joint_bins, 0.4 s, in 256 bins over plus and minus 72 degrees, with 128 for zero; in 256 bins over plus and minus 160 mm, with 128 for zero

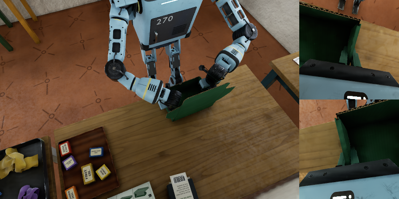R joints 75 29 -84 80 82 -91 48, 428 -171 24, -35 -1 -94, -3 100 0, 9. L joints 69 22 -75 89 67 -94 65, 424 83 47, -15 -1 -99, -3 100 0, 11. Torso joints 495. Base. Camera 869 -406 999, -46 14 -88, 35 94 -3

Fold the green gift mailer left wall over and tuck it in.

128 127 127 126 128 128 127 21 127 121 131 106 143 120 116 22 128 128 128 128
